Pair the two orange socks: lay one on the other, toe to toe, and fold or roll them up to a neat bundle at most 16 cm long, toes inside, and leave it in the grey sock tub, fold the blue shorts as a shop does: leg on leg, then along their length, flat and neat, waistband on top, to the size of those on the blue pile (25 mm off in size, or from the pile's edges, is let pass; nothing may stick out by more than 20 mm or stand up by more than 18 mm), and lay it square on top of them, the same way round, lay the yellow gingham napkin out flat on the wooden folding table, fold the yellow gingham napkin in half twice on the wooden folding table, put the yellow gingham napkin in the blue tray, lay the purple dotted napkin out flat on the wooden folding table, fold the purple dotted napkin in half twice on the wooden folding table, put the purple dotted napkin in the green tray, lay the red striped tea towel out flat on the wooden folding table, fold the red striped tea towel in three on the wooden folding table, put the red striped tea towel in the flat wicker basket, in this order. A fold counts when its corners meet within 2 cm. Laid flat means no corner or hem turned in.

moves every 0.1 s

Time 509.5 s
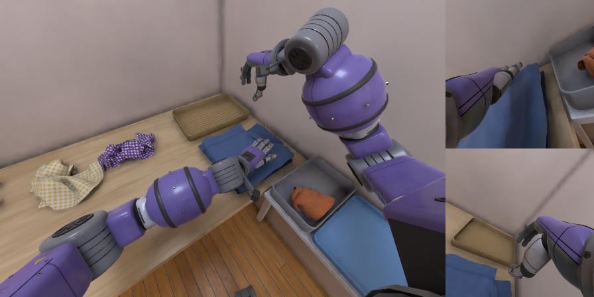C548 R521558360492595530465469589050t515514624i524580625m506579625r490540566e584569299 L528618330521594528445535424030t557396574i526357597m505346602r482355597e438582262 E480549

L470500480500493500500
L470499481500493500500t501500500
L471499481499493501500
L470500481499493501500
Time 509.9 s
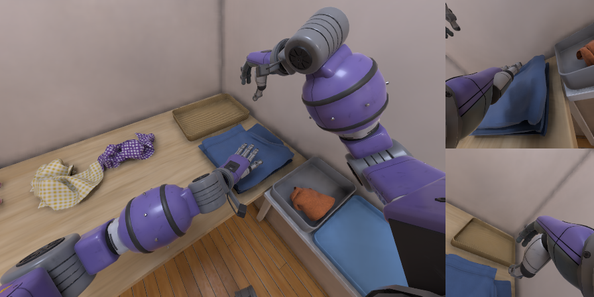C548 R521558360492595530465469589050t515514624i524580625m506579625r490540566e584569299 L515617321518594530453535419030t557396574i526357597m505346602r482355597e428586253 E480549

L469501483500494500500t499500500
L468504486500494500500e477500479
L467506489499493500500t499500500
L466506492500493501500t498499500
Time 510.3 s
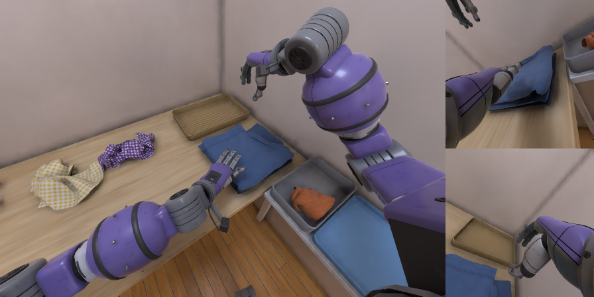C548 R521558360492595530465469589050t515514624i524580625m506579625r490540566e584569299 L501618315515594531462534414030t557397574i526357597m505346602r482355597e418587243 E480549

L467506493500493501500t499499500
L466506493500493500500
L469507493500493500500t501500500
L476505495500495500500e487496486
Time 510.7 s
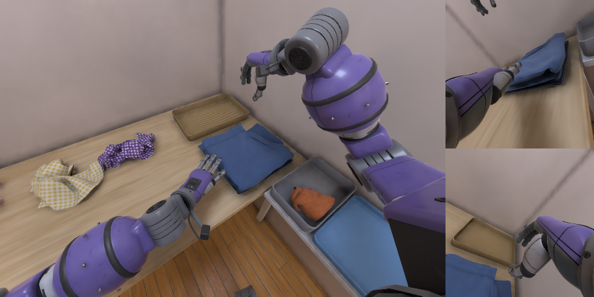C548 R521558360492595530465469589050t515514624i524580625m506579625r490540566e584569299 L487621312511594533470535411030t556396574i526357597m505346602r482355597e411587233 E480549

L484504496500496500500t501501500e491495492
L492502499e496498496
L498501500t499500500
hold
